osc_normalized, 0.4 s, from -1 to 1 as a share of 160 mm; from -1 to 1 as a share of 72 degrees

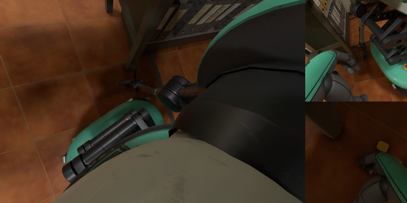R 334 -223 55, 42 55 -73, -18 -73 -65, 96, tips 15 -12 123, 21 106 124, 4 106 125, -12 107 122, -28 104 102. L 308 260 683, -18 0 -98, 2 100 0, 49, tips 15 -15 124, 24 -79 125, 7 -79 125, -10 -40 66, -21 -39 59. Base. Head -40 62. Camera 245 -41 949, -14 -30 -94, -55 -77 33

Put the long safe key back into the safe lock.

[0.000, 0.000, 0.000, 0.000, 0.000, 0.000, -1.00, 0.000, 0.000, 0.000, 0.000, 0.000, 0.000, 0.000, 0.000, 0.000, 0.000, 0.000, 0.000, 0.000, 0.000, 0.000, 0.000, 0.000, 0.000, 0.000, 0.000, 0.000, -0.03, 0.000, 0.000, 0.000, 0.000, 0.000, 0.000, 0.000, 0.000, 0.000, 0.000, 0.000, 0.000, 0.000, 0.000, 0.000, -0.085, 0.054, -0.024, 0.000, 0.000]
